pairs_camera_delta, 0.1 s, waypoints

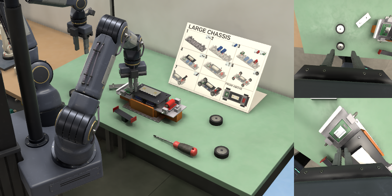R -60 -40 1930, 1 84 54, 97 -13 18, 8. L -289 -216 1969, 1 84 54, 79 33 -52, 48. Base. Camera 1101, -1 -84 -54

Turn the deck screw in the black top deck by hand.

R: position x=+0 y=+0 z=+0 rotation rx=+0.4 ry=+32.6 rz=+20.6 grip=-8 | L: position x=+0 y=+0 z=+0
